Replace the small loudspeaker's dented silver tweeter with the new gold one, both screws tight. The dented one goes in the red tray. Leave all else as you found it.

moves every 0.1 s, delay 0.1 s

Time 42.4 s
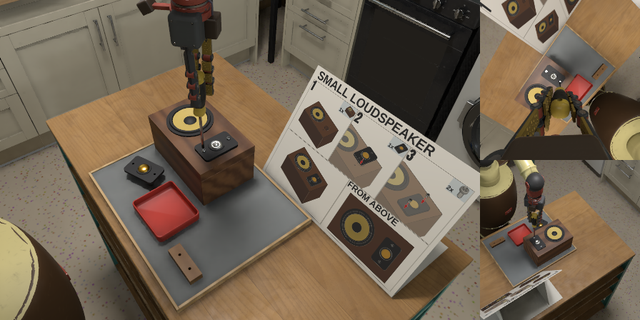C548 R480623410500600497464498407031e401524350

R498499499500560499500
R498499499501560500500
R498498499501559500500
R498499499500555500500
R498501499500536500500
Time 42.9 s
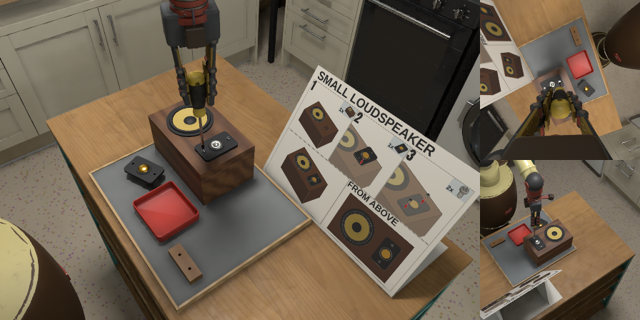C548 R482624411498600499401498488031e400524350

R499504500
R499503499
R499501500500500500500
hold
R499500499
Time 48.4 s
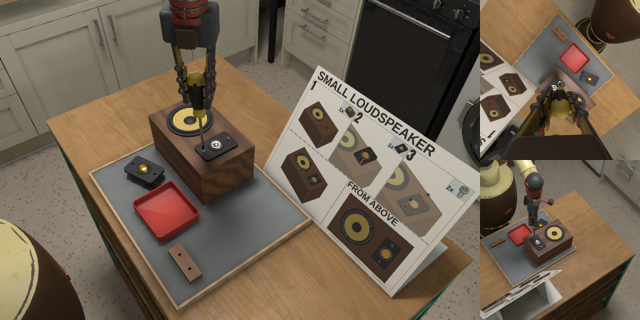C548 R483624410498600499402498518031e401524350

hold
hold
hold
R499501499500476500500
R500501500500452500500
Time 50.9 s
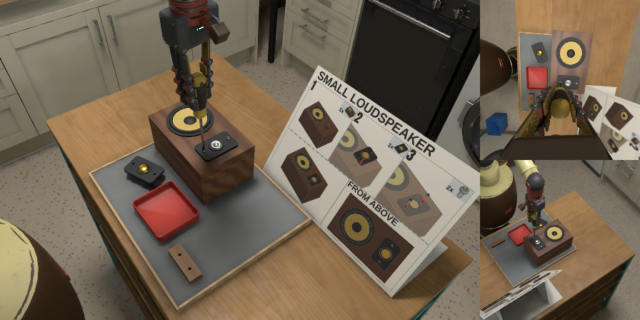C548 R483625405501600502568498574031e401524351

R499496499500463500500
R499492499501489500500
R499492499501520500500
R498494499501545500500
R499498500500557500500
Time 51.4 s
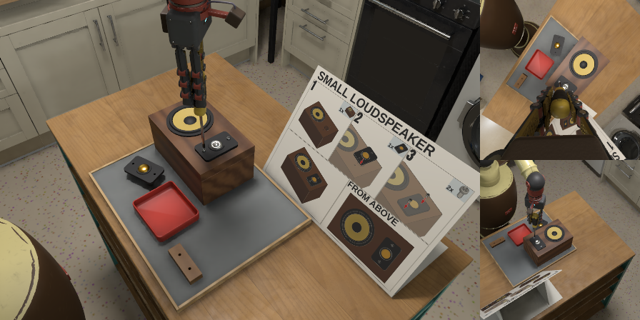C548 R484623407499600502532498595031e400524350

R500498501500559500500
R500499501500559500500
R501499500500559500500
R501498499500560500500
R502498499500560500500
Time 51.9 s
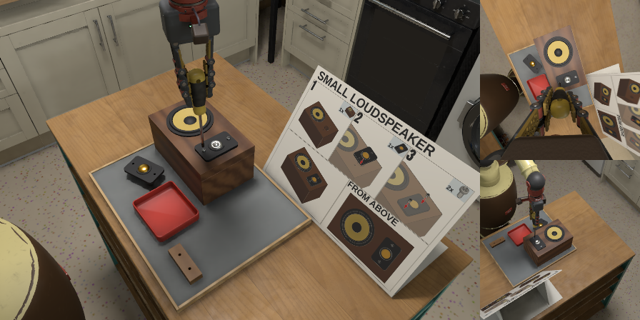C548 R481623406502600502598498520031e401524350

R501498499500560500500
R501499498500559500500
R500498497500559500500
R500498497501559500500
R500498497501560500500
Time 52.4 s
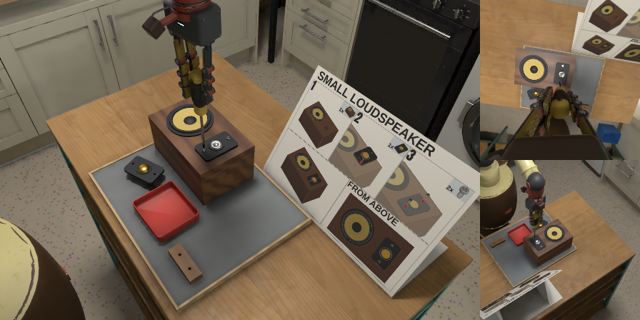C548 R480623407502600499564498423031e401524351

R500498497500560500500
R499499497500560500500
R499499497500559500500
R498499496500559500500
R498499497500560500500
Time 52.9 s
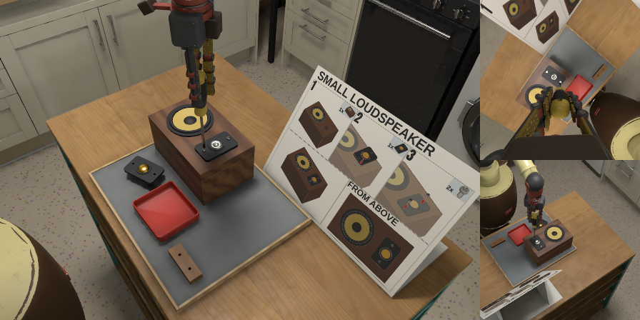C548 R480623410501600498463498407031e401524350

R497500498500560500500
R497500498500559500500
R497499498500559500500
R498499499500556500500
R498501499500536500500
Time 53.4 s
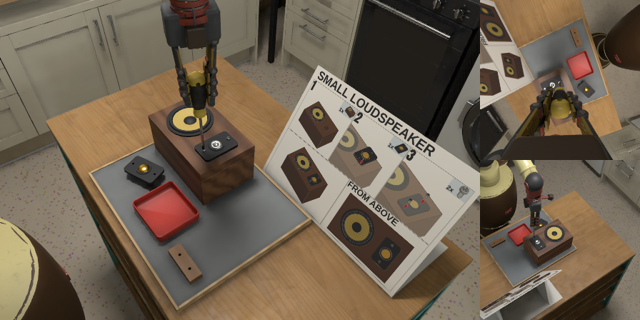C548 R483624410498600498400498498031e401524350

R499504499500514500500
hold
hold
R500501499499476500500
R501501500499452500500
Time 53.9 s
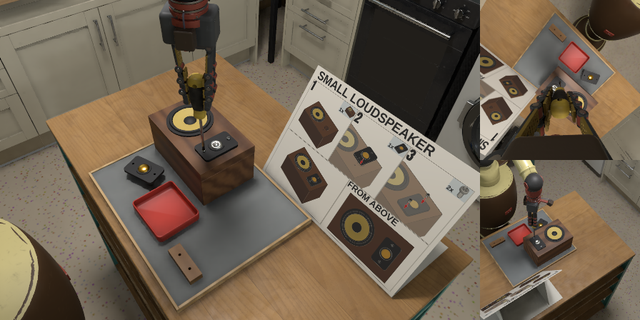C548 R483625410498600499402498519031e401524350

R501501500500441500500
R501501500500440500500
R500501500500439500500
R500501501500439500500
R499501501500439500500
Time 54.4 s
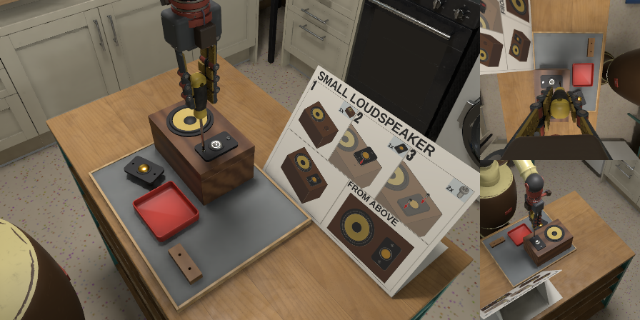C548 R481625411500600497428498431031e401524350

R499501501501439500500
R499501501501440500500
R499501501501440501500
R498501501500439501500
R498501501500439500500
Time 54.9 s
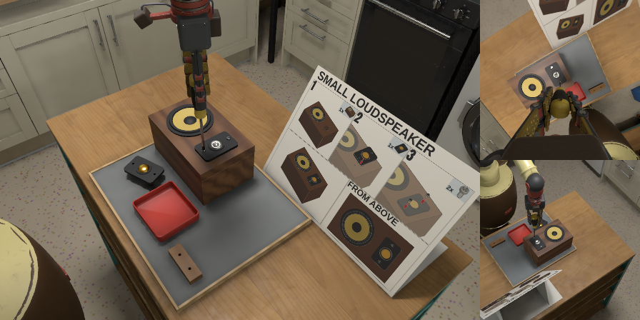C548 R479625408502600498525498403031e402524351

R497501500501439500500
R498501500501439501500
R498501500500439501500
R498501500500440501500
R498501499500440500500
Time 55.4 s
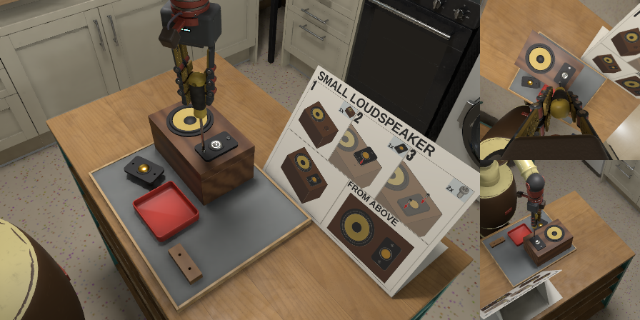C548 R481625406502600501597498477031e401524351

R497501498501439500500
R498501498501439500500
R498501498500439500500
R499501499500439500500
R499500498500443500500
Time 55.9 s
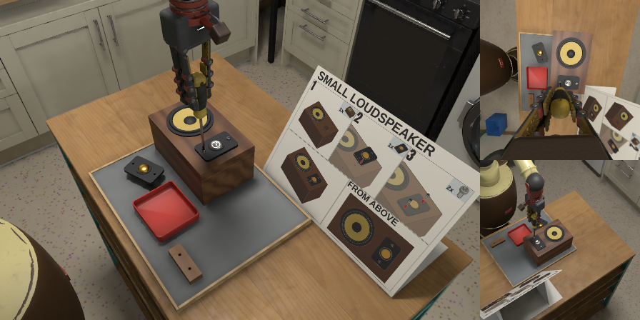C548 R484625405500600502567498574031e401524350

R499496498500463500500
R498493498500489499500
R498492499500521499500
R498495500500545499500
R499498501500557500500
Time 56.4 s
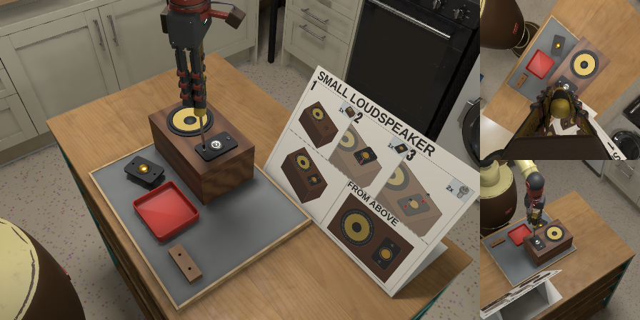C548 R484623406499600502532498595031e400524350

R500499501500559500500
R501499501500559500500
R501499500500559500500
R500498500501560500500
R500498499501560500500
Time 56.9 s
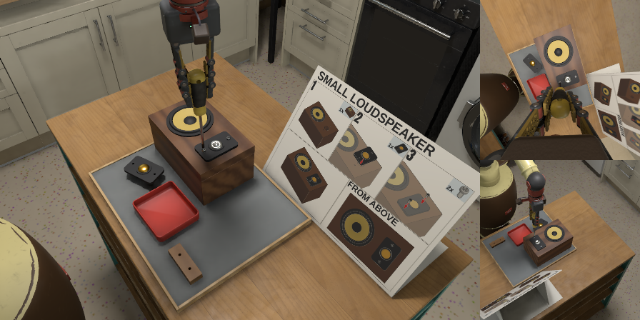C548 R482623405501600501598498520031e401524350

R501498498500560500500
R501498498500559500500
R501498499500559500500
R501498498500559500500
R500499497500560500500
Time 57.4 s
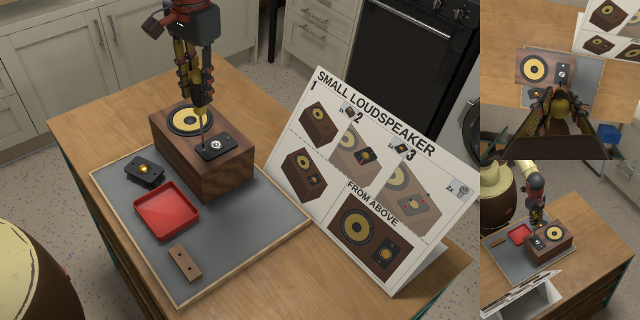C548 R479623407502600500564498423031e401524350

R500499497500560500500
R499499497500560500500
R499498497500559500500
R499499497500559500500
R498499497500560500500
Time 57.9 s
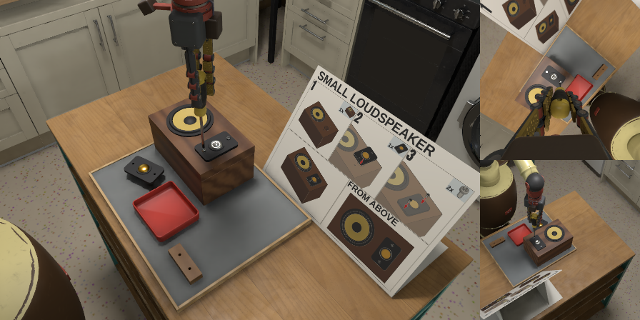C548 R480623410500600498463498407031e401524350

R498500498500560500500
R497499498500559499500
R497499498500559499500
R497499499500556500500
R498501500501536500500
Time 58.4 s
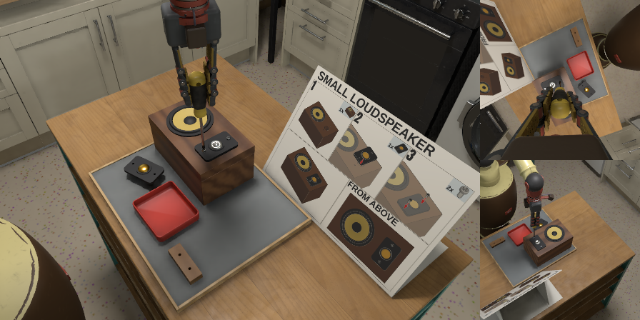C548 R483624411499600498401498487031e400524350

R499504500500514500500
R499503499
hold
hold
R500502499500475500500
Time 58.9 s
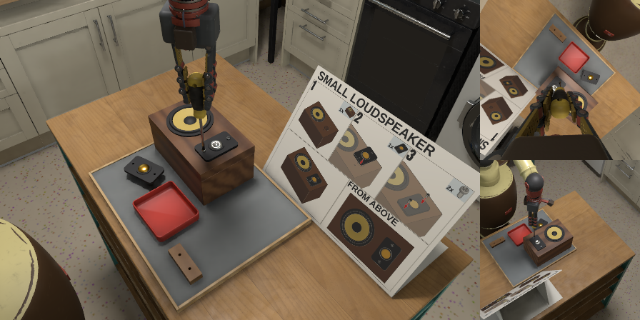C548 R483625410498600499402498519031e401524350

R501502500500450500500
R501502500500438500500
R501502500501437500500
R501502501501437500500
R500502501501437500500
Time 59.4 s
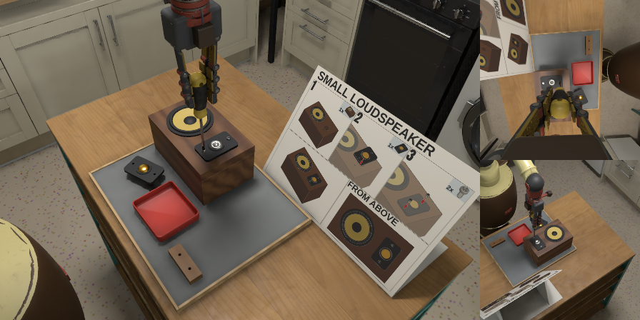C548 R481625411499600497423498436031e401524350

R500502501501437500500
R499502501501437500500
R499501501501437500500
R498501501501437500500
R498501500501437500500
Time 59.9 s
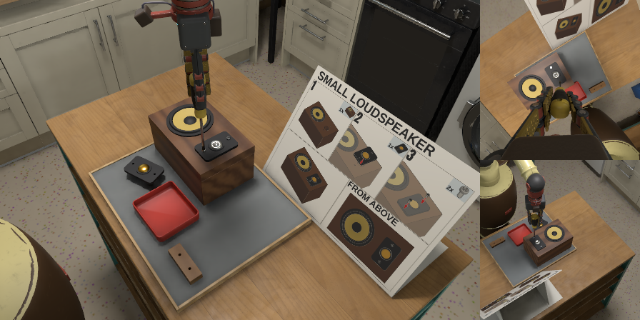C548 R479625408502600498523497403031e402525351

R498501500501436500500
R498501499501436500500
R498501499501437500500
R498500499500437500500
R498500500500437500500
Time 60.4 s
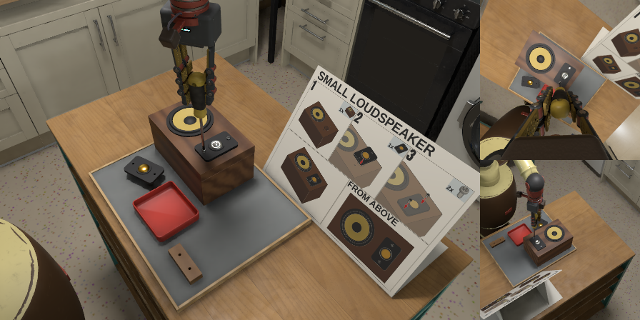C548 R481625405502600501597498478031e401524350

R497500499500437500500
R497500499500441500500
R498500499500461500500
hold
R499500499
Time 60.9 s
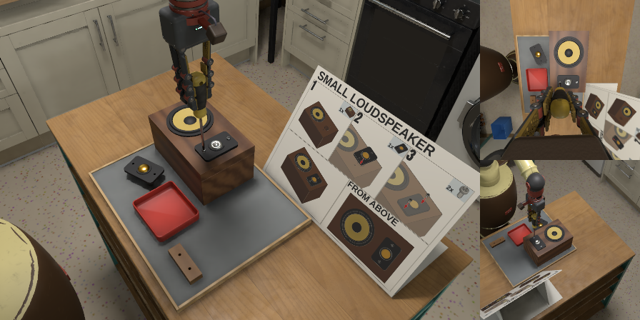C548 R483625405501600502579498562031e401524351

hold
R499499498501499500500
R499494498
R499489499500502500500
R501486501500515500500
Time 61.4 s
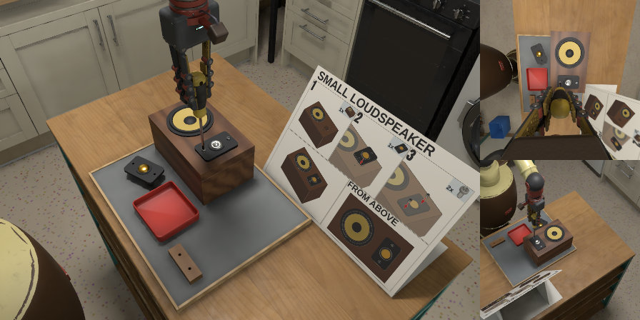C548 R483624405500600503578498562031e401524350

R502488502500529500500
R504492502500540500500
R505495503500546500500
R505497503500549500500
R504497502500550500500
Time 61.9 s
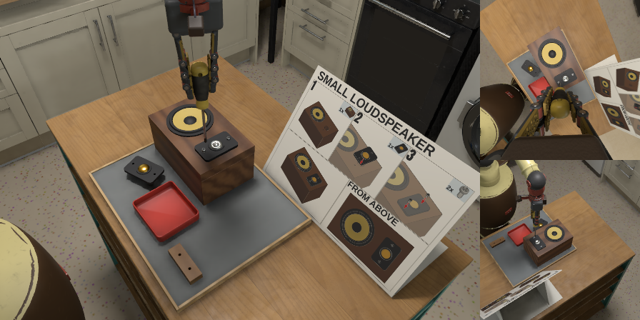C548 R483620407502600501600498505031e401524351

R504497502500550500500
R505497502500550500500
R505498502500550500500
R505498502500550500500
R504498503500550499500
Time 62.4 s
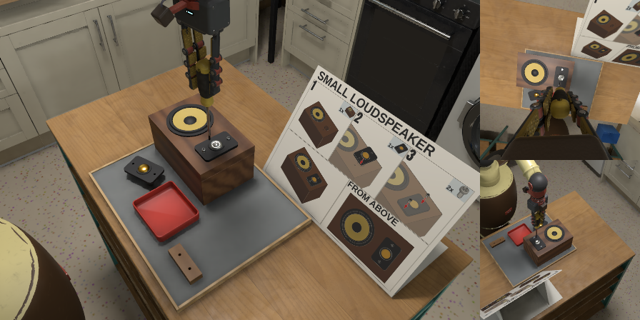C548 R483619410502600499566498425031e404525352

R504497503500550499500
R504497502501550500500
R505497502501550500500
R505498502500550500500
R505498502500550500500
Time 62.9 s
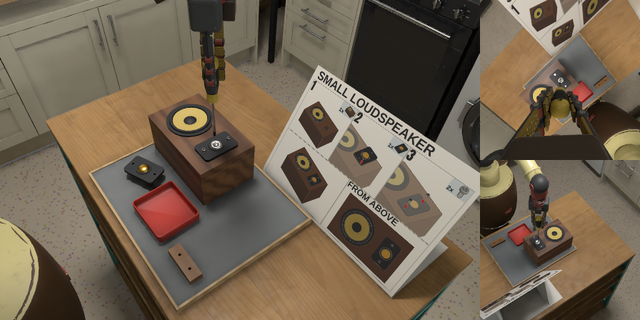C548 R486619415501600498482498402031e406526354

R505497502500550500500
R504497502500550500500
R504497502500549499500
R505497502500549499500
R505497503500550500500
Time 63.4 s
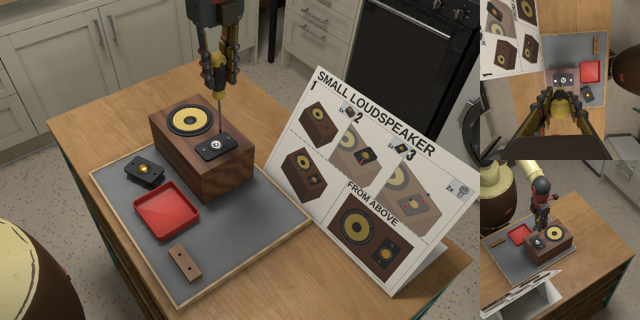C548 R492618418499600498412498452031e409527356

R504497503501550500500
R505497503501550500500
R504498502500547499500
R502504500500530500500
R500509500500512500500
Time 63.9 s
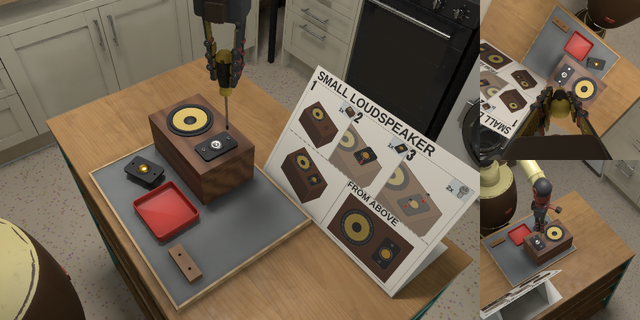C548 R497618419498600499407498535031e411528357

R499509499
R499505499
R499502499
R498500499
hold
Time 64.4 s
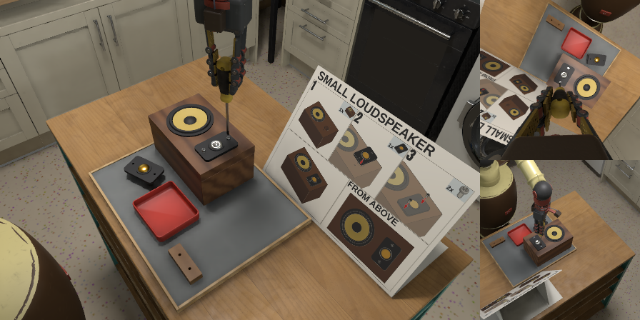C548 R498622419498600500408498540031e412529358

hold
hold
R500500500
R500502501
R500505501
R500506500
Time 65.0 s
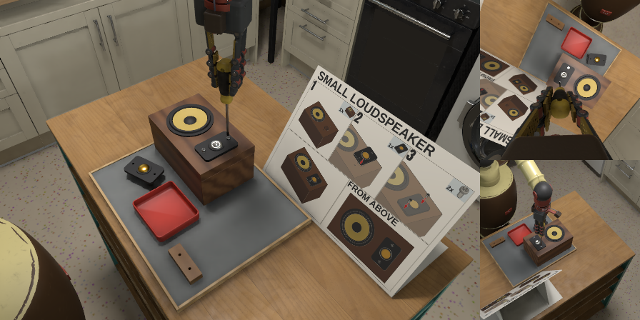C548 R498623420498600499408498539031e412529358

R499505499
R498503499
R498502499
hold
hold
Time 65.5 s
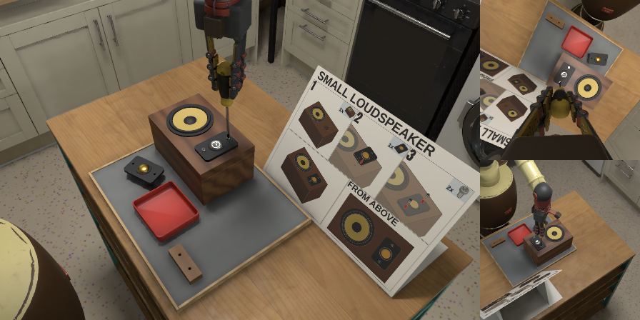C548 R497625420498600500408498539031e413530358

R500502500500476500500
R501502499500451500500
R501502500500438500500
R501502500500437500500
R500503501500437500500
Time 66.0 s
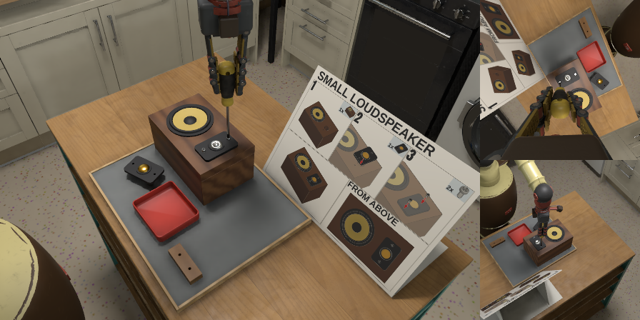C548 R496625421498600498403498474031e414530359

R500503501501437500500
R499502500501437500500
R499502500501437500500
R499502500501437500500
R499501500501437500500
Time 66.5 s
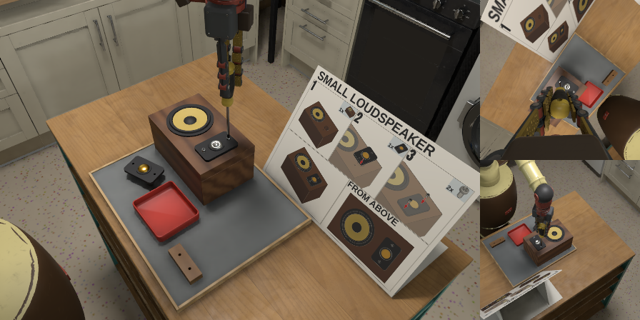C548 R493625420501600498481498402031e414531359

R498501500501437500500
R497501500500437500500
R497501500500437500500
R497501500500437500500
R498501499500437500500
